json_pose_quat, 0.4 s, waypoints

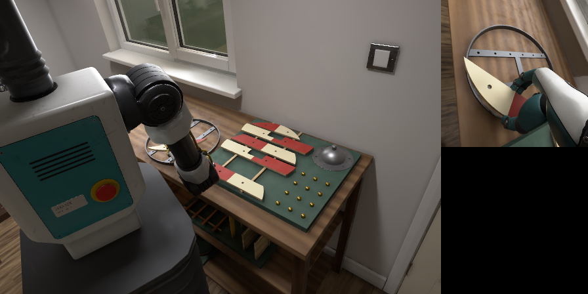R 453 -341 89, -14 7 -99, 91 -38 -15, 50, tips 15 14 124, 24 80 125, 6 80 125, -10 42 56, -22 41 51. Base. Camera -531 -53 814, 72 -35 -60, -51 -85 -11
{"arm": {"position": [0.453, -0.341, 0.089], "rotation": [0.065, -0.830, -0.553, 0.038], "gripper": 0.050, "thumb": [0.015, 0.014, 0.124], "index": [0.024, 0.080, 0.125], "middle": [0.006, 0.080, 0.125], "ring": [-0.010, 0.042, 0.056], "little": [-0.022, 0.041, 0.051]}, "base": [0.000, 0.000, 0.000]}

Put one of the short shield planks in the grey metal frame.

{"arm": {"position": [0.501, -0.306, 0.089], "rotation": [0.087, -0.937, -0.338, 0.031], "gripper": 0.036, "thumb": [0.016, 0.033, 0.121], "index": [0.023, 0.071, 0.124], "middle": [0.006, 0.071, 0.123], "little": [-0.021, 0.041, 0.052]}}
